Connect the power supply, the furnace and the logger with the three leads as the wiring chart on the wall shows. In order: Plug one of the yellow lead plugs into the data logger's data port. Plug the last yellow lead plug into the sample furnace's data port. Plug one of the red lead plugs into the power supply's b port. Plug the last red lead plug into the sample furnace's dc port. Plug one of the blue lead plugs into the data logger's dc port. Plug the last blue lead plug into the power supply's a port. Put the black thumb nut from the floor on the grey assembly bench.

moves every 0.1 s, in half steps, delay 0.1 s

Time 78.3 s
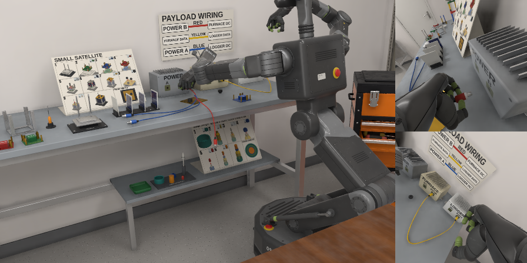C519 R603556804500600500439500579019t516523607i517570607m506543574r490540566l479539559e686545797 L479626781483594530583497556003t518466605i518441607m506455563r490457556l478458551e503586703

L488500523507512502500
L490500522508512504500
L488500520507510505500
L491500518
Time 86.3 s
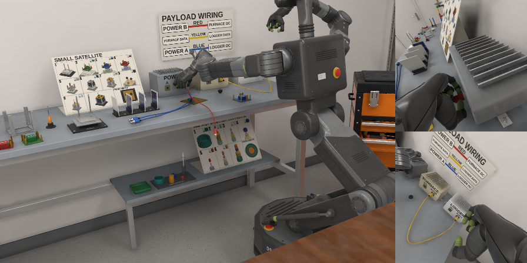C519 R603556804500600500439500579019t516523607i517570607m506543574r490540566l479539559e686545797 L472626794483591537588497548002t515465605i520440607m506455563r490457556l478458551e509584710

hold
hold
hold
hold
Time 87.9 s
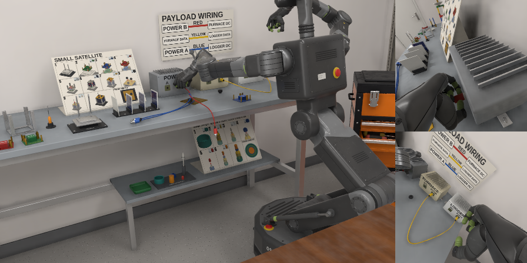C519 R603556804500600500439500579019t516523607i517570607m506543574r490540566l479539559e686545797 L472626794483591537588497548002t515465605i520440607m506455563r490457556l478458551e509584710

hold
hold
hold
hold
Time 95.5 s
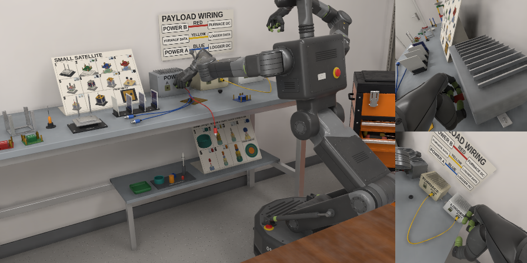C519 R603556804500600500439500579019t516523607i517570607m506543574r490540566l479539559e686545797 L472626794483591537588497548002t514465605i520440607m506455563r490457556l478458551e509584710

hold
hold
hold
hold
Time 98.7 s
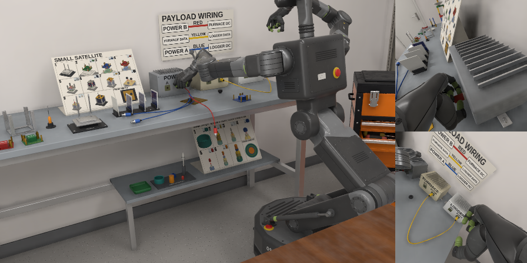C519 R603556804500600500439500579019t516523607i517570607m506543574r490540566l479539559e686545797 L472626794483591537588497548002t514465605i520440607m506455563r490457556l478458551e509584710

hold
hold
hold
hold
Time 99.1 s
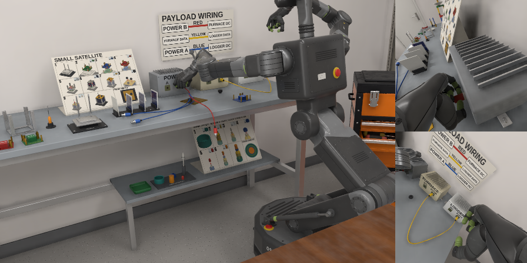C519 R603556804500600500439500579019t516523607i517570607m506543574r490540566l479539559e686545797 L472626794483591537588497548002t514465605i520440607m506455563r490457556l478458551e509584710

hold
hold
hold
hold
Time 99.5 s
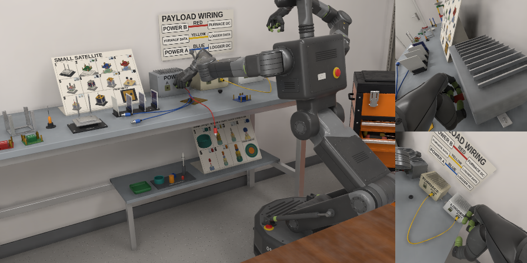C519 R603556804500600500439500579019t516523607i517570607m506543574r490540566l479539559e686545797 L472626794483591537588497548002t514465605i520440607m506455563r490457556l478458551e509584710

hold
hold
L503498497
L503496495
hold
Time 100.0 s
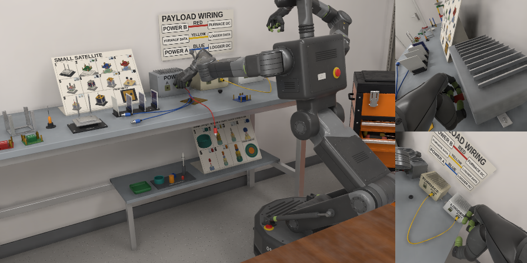C519 R603556804500600500439500579019t516523607i517570607m506543574r490540566l479539559e686545797 L472626794483591537588497548002t514465605i520440607m506455563r490457556l478458551e508584710

hold
hold
Lt501489494i501513493
Lt500496498i500505498
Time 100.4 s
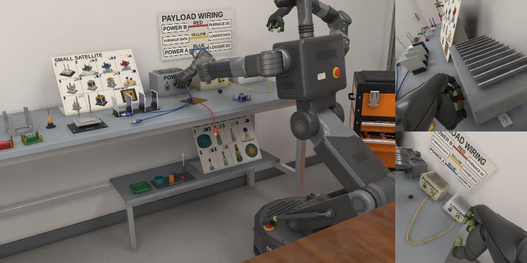C519 R603556804500600500439500579019t516523607i517570607m506543574r490540566l479539559e686545797 L472626794484591537588497548002t515465605i519440608m506455563r490457556l478458551e508584709

L502498499t500501500i501500500
Li501499500
L502498499t500502501i500499500
Lt500503501i500499499
Lt500506501i499495499m500500502r500501501l500501501
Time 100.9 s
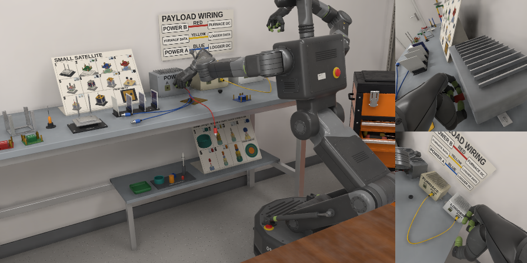C519 R603556804500600500439500579019t516523607i517570607m506543574r490540566l479539559e686545797 L473626794484591537588497547005t515467606i520438608m506455563r490457556l478458551e508584709

Lt501508501i499491499m500501506r500500503
Li498493500m500502507r500501504l501502505
Lt501503500i498497500m500501507r500501503l501501504
L500494494t501501499m500500502r500502506l501502504
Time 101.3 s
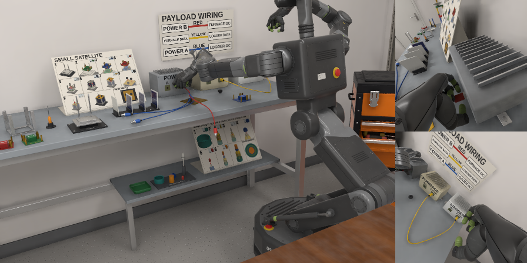C519 R603556804500600500439500579019t516523607i517570607m506543574r490540566l479539559e686545797 L473626794484591537588497547017t515475607i518430607m506457569r490457559l478460553e508584709

L507474481m500500503l501501503
L514450467497502500500m500499504r500501504
L515440453493518504500m500499503l500500502
L513448444484536506500r500500501
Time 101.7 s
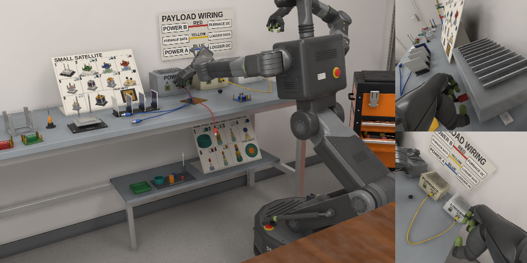C519 R603556804500600500439500579019t516523607i517570607m506543574r490540566l479539559e686545797 L474621791484592537588497547018t516476606i517429607m506457573r490460565l479461558e506583706

L506462442477550509500r500500501e455476431
L502472446473560512500l500499501
L498480452472564513500
L497484453471564512500
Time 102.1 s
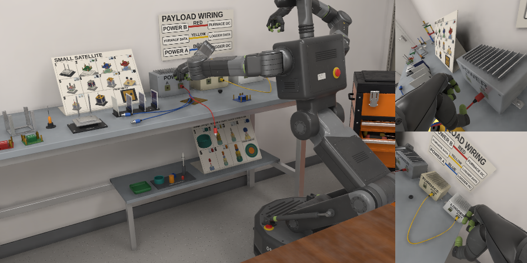C519 R603556804500600500439500579019t516523607i517570607m506543574r490540566l479539559e686545797 L476613780488595528598508517018t516476606i517429607m506456574r490460566l479461559e497579693

L498482452471564512500
L500484448471564512500e476478426
L502484446471564512500
L503484448471566512500
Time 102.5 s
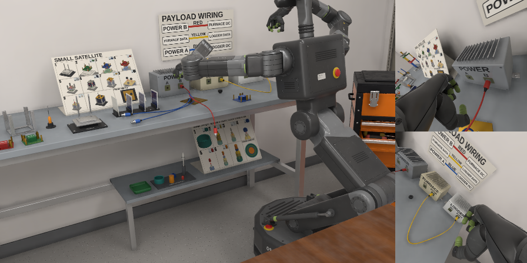C519 R603556804500600500439500579019t516523607i517570607m506543574r490540566l479539559e686545797 L475611770488598514594515471018t516476606i517429607m506456574r490460566l479461560e491575679

L503484451472564510500
L503482451473564512500
L503482451472564513500
L503484448472566513500e498482442
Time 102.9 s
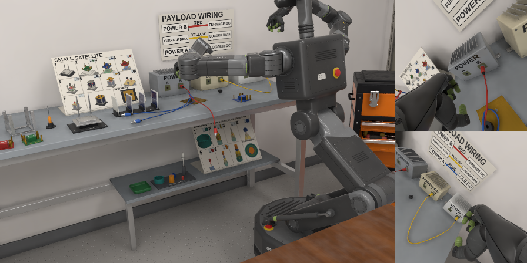C519 R603556804500600500439500579019t516523607i517570607m506543574r490540566l479539559e686545797 L475608760483599500571513431018t516476606i517429607m506456574r490460566l479461560e489572665

L501488449471564512500e500482448
L502492446472564513500
L505496438479564515500
L509500421488566520500
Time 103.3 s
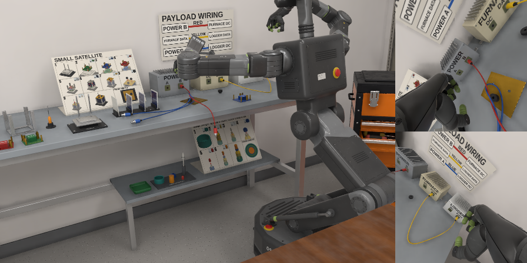C519 R602556804500600500439500579019t516523607i517570607m506543574r490540566l479539559e686545797 L475605749472595491533501406018t516476606i517429607m506456574r490460566l479461560e488569653

L513508405498564523500
L516514392506564526500
L518524388511566525500
L517528391511566525500
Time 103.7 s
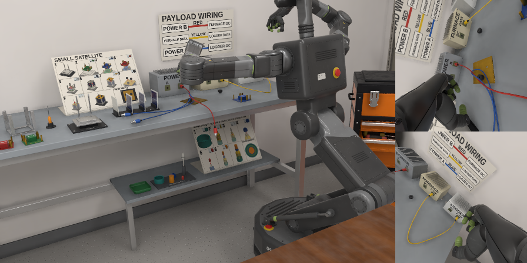C519 R602556804500600500439500579019t516523607i517570607m506543574r490540566l479539559e686545797 L476607732455589505489500401018t516476606i517429607m506456574r490460566l479461560e493571629

L515528401509560523500
L512524412508554522500
L511522417508552519500e570500419
L508520420508550519500e566512433
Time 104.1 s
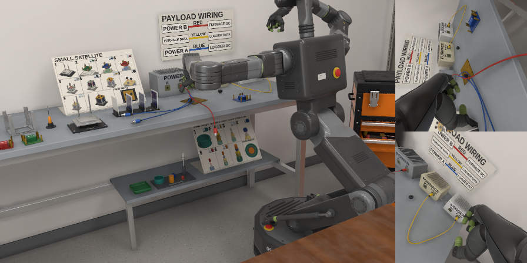C519 R602556803500600500439500579019t516523607i517570607m506543574r490540566l479539559e686545797 L479611714449580531449501414018t516476606i517429607m506456574r490460566l479461560e508570604

L508520420508552519500e560520447
L515526419510556521500e558522454
L528534419510560521500e556526458
L557556425506544516500
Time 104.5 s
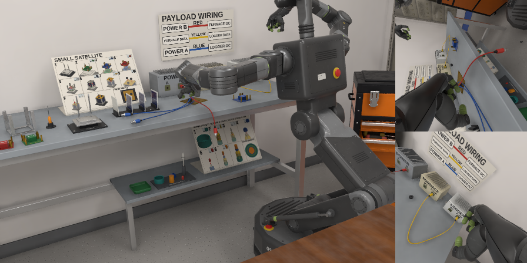C519 R602556803500600500439500579019t516523607i517570607m506543574r490540566l479539559e686545797 L481615699453570554422496437018t516476606i517429607m506456574r490460566l479461560e521573592

L588576436502522509500
L612596452
L616598473
L605600506
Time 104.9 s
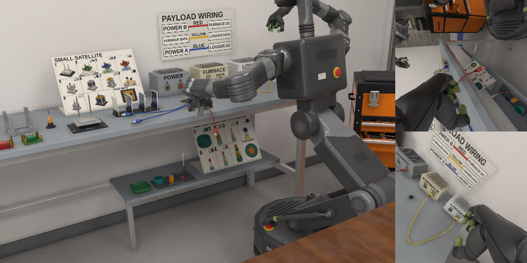C519 R602556803500600500439500579019t516523607i517570607m506543574r490540566l479539559e686545797 L496629686459564565412491453018t516476606i517429607m506456574r490460566l479461560e535576583

L587600534
L560586546
L539564543
L519536529
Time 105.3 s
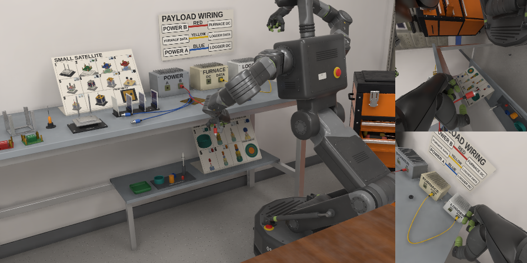C519 R603556803500600500439500579019t516523607i517570607m506543574r490540566l479539559e686545797 L514649690459565565412491453018t516476606i517429607m506456574r490460566l479461560e533577584

hold
hold
hold
hold
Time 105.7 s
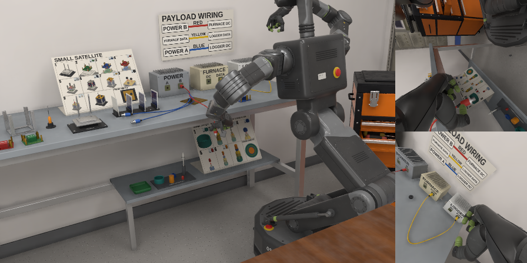C519 R603556803500600500439500579019t516523607i517570607m506543574r490540566l479539559e686545797 L516653694459565564412491453018t516476606i517429607m506456574r490460566l479461560e527578588

hold
L498500504
L500500506
hold
hold
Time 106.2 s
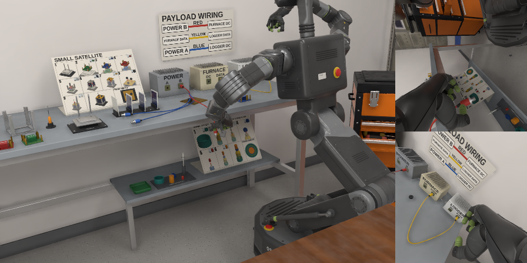C519 R603556803500600500439500579019t516523607i517570607m506543574r490540566l479539559e686545797 L516654694460565564412492453018t516476606i517429607m506456574r490460566l479461560e526578588

hold
L492508506504500499500
L483516514506500498500
L481518518506500498500e480522517
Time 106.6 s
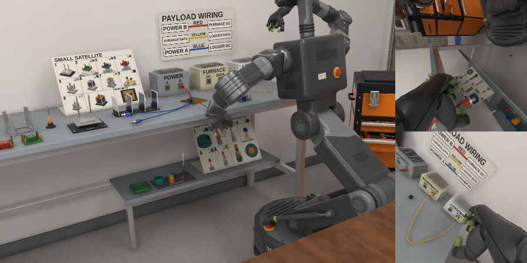C519 R603556803500600500439500579019t516523607i517570607m506543574r490540566l479539559e686545797 L516654695460565565412492453018t516476606i517429607m506456574r490460566l479461560e526579588

L484514519e468502522
L489510518e464492525
L490506516e467488523
L495502510e479492515
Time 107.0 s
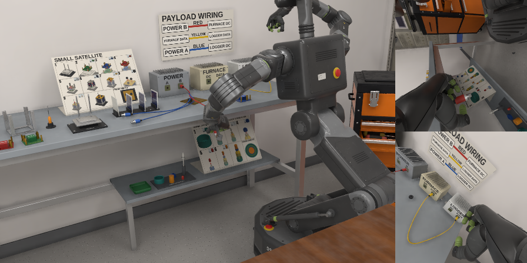C519 R603556803500600500439500579019t516523607i517570607m506543574r490540566l479539559e686545797 L513657698461563567412494453018t516476606i517429607m506456574r490460566l479461560e521581592

Le494498505
hold
L501498502t501498500i500502500
Lt501496500i500505500
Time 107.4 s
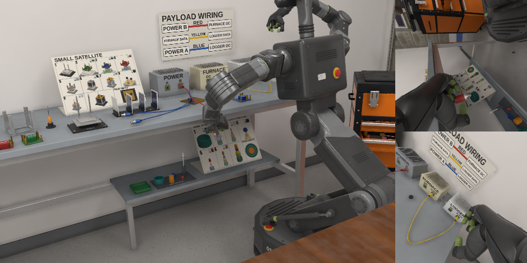C519 R603556803500600500439500579019t516523607i517570607m506543574r490540566l479539559e686545797 L512658700460563567412494453018t516476606i517429607m506456574r490460566l479461560e519580594

hold
Lt501497500i501505500
Li500505500
Lt500498500i500505500
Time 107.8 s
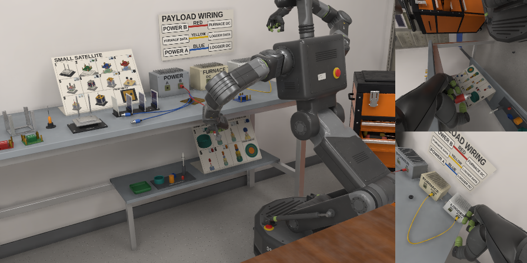C519 R603556803500600500439500579019t516523607i517570607m506543574r490540566l479539559e686545797 L512658700461563567412494453012t517472606i517434607m506456574r490460566l479461560e518580594

Lt500498500i501505500
Lt500497500i501505500
Lt500497500i501505500
Lt500499500i499500500
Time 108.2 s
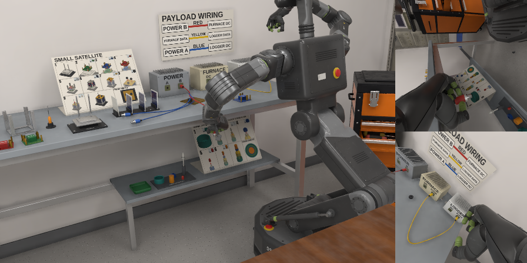C519 R603556803500600500439500579019t516523607i517570607m506543574r490540566l479539559e686545797 L512658700461563567412494453006t518469606i518441608m506456574r490460566l479461560e518580594

Lt501495497i501506496m500500498r500500499l500500499
Lt501488494i502512493m500500497r500500497l500500497
Lt502484491i504516489m500500497l501500497
Lt500486493i503515491m500500497r500500497
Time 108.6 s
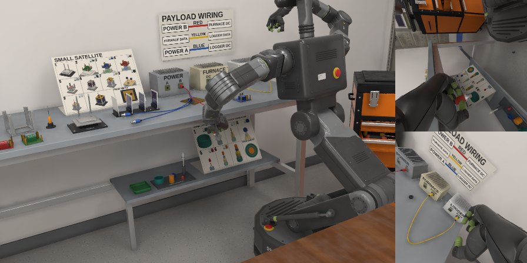C519 R603556803500600500439500579019t516523607i517570607m506543574r490540566l479539559e686545797 L512658700461563567412494453004t519468606i518441608m506456573r490460565l478461558e518580594

Lt500489494i503513493m500500497r500500497l501499498
Lt499492496i502509495m500500497r500500497l501500498
Li499509495m500500497r500500497l500500498
Lm500500497r500500497l500500498
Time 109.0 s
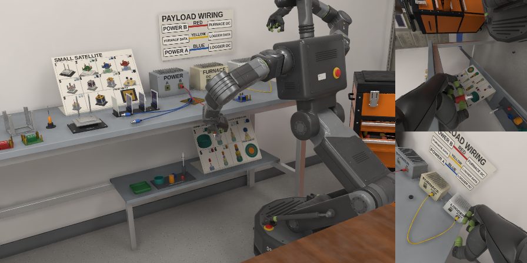C519 R603556803500600500439500579019t516523607i517570607m506543574r490540566l479539559e686545797 L512658700461563567412494453004t518468607i522441608m506456569r490460561l479460555e518580594

Lm500500497l500500498
Lm500500497r500499498l500499498
hold
Lm500499498r499499498l500499499
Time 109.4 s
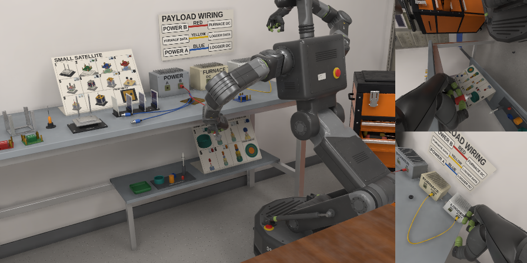C519 R603556803500600500439500579019t516523607i517570607m506543574r490540566l479539559e686545797 L512658700461563567412494453004t518467607i518441608m507456565r491460558l479460553e518580594

Lt501493497
Lt500497499i501504498r500499500
Lt500501500i500499500m500501501r501500501
hold
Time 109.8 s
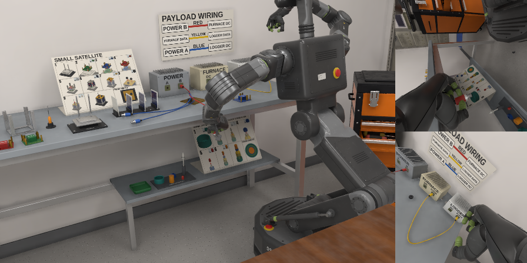C519 R603556803500600500439500579019t516523607i517570607m506543574r490540566l479539559e686545797 L512658700461563567412494453004t518467607i518441608m506455563r490459557l478459552e518580594

Lt500502500i500498500
Lt500503500i500498500
Lt500504501i500496500
Lt499503500i499494499m500500505r499501502l500500503
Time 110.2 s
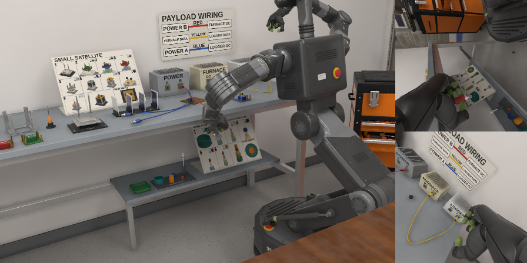C519 R603556803500600500439500579019t516523607i517570607m506543574r490540566l479539559e686545797 L512658700461563567412494453007t518470607i518439609m507456564r491459557l479459552e518580594

Li499496499m500500506r499501506l500501503
Lm500501507l501503504
Lm500500505r500501503l501502503
L500498503497506497500m500500504r500500502l500501503
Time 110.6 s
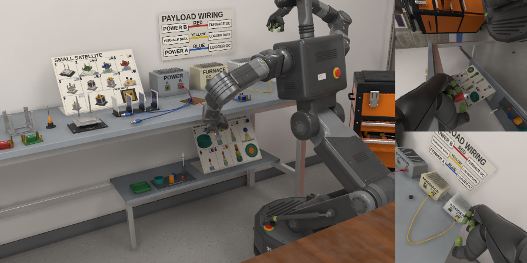C519 R603556803500600500439500579019t516523607i517570607m506543574r490540566l479539559e686545797 L512658700461563567412494453012t517473607i517434608m507457570r490460562l479460555e518580594

L497498505494514492500r500500502l500500502
L495498507492512491500l500500502
Lr500500502
Ll500500501
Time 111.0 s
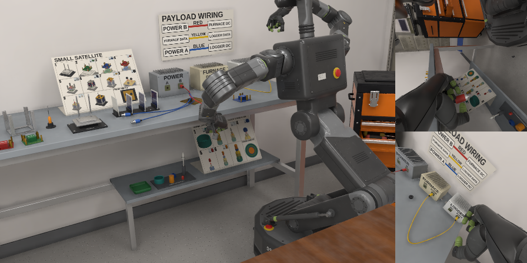C519 R603556803500600500439500579019t516523607i517570607m506543574r490540566l479539559e686545797 L512658701467567567409496459012t517473607i517434608m507457574r490460565l479461558e515579597

hold
Lt500496500i500504500
Lt501495500i501505500
Li501505500
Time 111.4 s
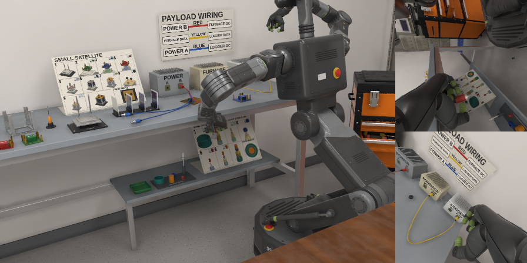C519 R603556803500600500439500579019t516523607i517570607m506543574r490540566l479539559e686545797 L512658701468568566409497459011t517472607i517435608m507457574r490460566l478461559e515579597

Lt500498500i500505500
Lt500499500i501505500
Li500503500
Lt500496497i501505497m500500499r500499499
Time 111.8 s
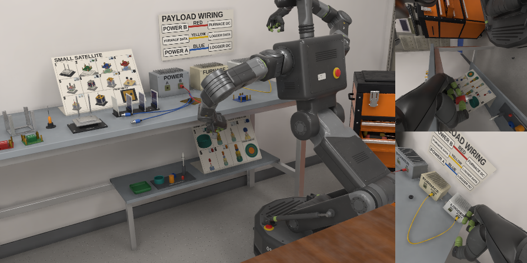C519 R602556803500600500439500579019t516523607i517570607m506543574r490540566l479539559e686545797 L512658701468568566409497459005t518468607i518440608m507457574r490460566l478461559e515579597

Lt501489494i502511493m500500497r500500497l501499498
Lt502483490i504516489
Lm500500497r500500497l501499497
Lt501481489i504518489m500500497r500500497
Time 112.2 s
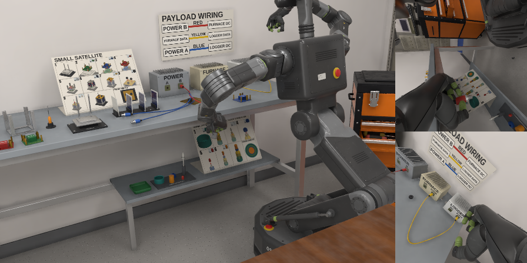C519 R603556803500600500439500579019t516523607i517570607m506543574r490540566l479539559e686545797 L512658701468568566409497459004t518468607i518441608m507457571r490460564l479461558e515579597

Lm500500497r500500497l500500498
Lm500500497r500500497l500500498
hold
Lm500500497r500499497l500499498
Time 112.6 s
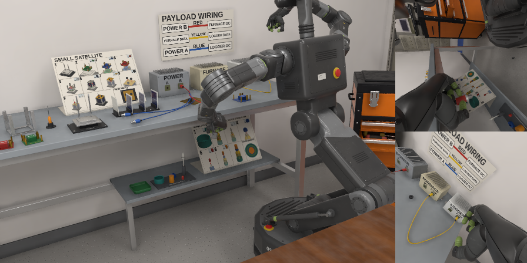C519 R603556803500600500439500579019t516523607i517570607m506543574r490540566l479539559e686545797 L512658701468568566409497459004t519468608i518441608m507457567r490460560l479460554e515579597

hold
Lm500500497r500499498l500499498
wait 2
Lt500487493i502512494m500499500r500499499
Lt500497499i501503499m500500501r499500500
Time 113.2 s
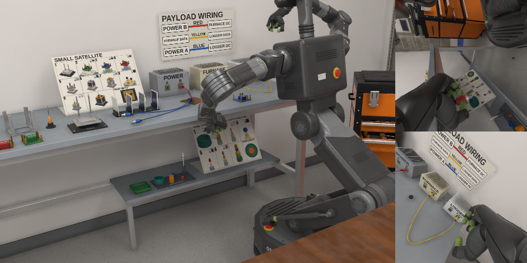C519 R603556803500600500439500579019t516523607i517570607m506543574r490540566l479539559e686545797 L512658701468568566409497459004t519468608i518442608m507456563r490459557l478459552e515579597

Lt500501500i500499500r500500501
Lt500502500i500498500
Lt500503500i499497500
Lt500504500i499494500m500500502r500501502l500501502
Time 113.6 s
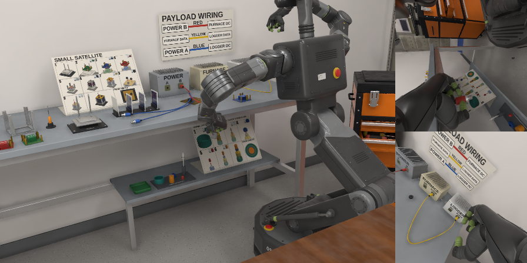C519 R603556803500600500439500579019t516523607i517570607m506543574r490540566l479539559e686545797 L512658701468568566409497459006t519470608i518440608m507456564r490459558l478459552e515579597

Lt499508500i499490499m500500505r500502503l500501504
Lt499505500m500500506r500502503l500501503
Lt499502499m500500506r500500505l501502503
Lt499500499m500500505l501502503
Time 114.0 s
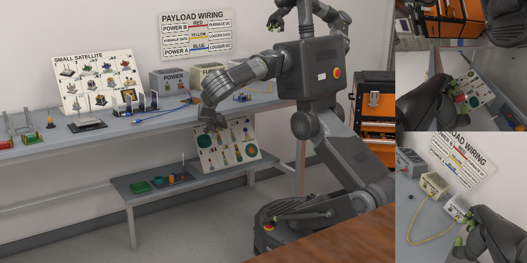C519 R603556803500600500439500579019t516523607i517570607m506543574r490540566l479539559e686545797 L512658701468568566409497459018t518477608i517430608m507457570r491461561l478460555e515579597

Lr500499503
hold
Lr499500502l500499501
hold
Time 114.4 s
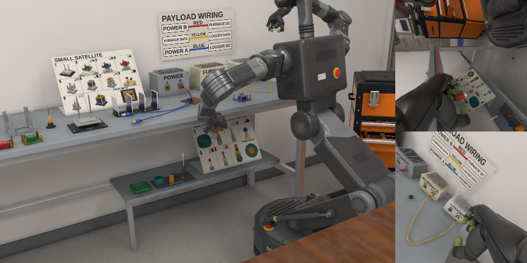C519 R603556803500600500439500579019t516523607i517570607m506543574r490540566l479539559e686545797 L512658701468568566409497459018t517477607i517430608m507457574r491460565l479462558e515579597

Ll500499501
Ll500500501
hold
hold
L505498496501502507500
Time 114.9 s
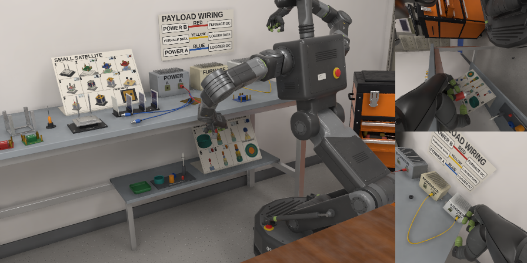C519 R603556803500600500439500579019t516523607i517570607m506543574r490540566l479539559e686545797 L512658701468568566409497459018t517477607i517430608m507457574r490460566l479461559e515579597

L506496492503500516500
L510496487502500524500
L511496485502498527500
L511498488502500524500
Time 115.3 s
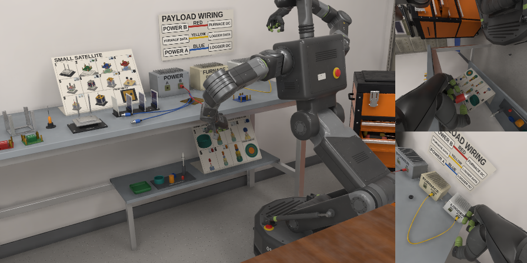C519 R602556803500600500439500579019t516523607i517570607m506543574r490540566l479539559e686545797 L512657699462563567409489459018t517477607i517430608m507457574r490460566l478461559e517578595

L505498493504500517500
L498500501502500509500
L495500510
L495502512
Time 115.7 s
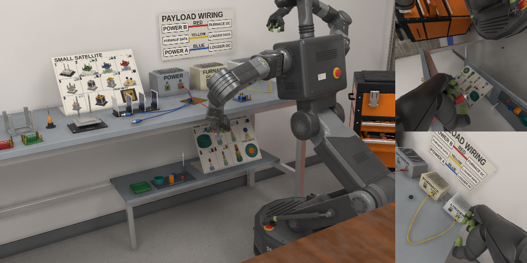C519 R603556803500600500439500579019t516523607i517570607m506543574r490540566l479539559e686545797 L513657698454557568412478458018t517477607i517430608m507457574r490460566l478461559e519577593

L495502512
hold
L500500503
hold
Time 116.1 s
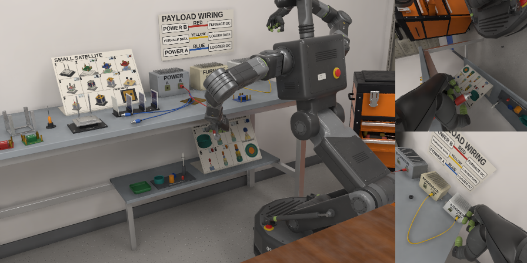C519 R602556803500600500439500579019t516523607i517570607m506543574r490540566l479539559e686545797 L512658700454557568412478459018t517477607i517430608m507457574r490460566l478461559e517577595

hold
hold
hold
hold
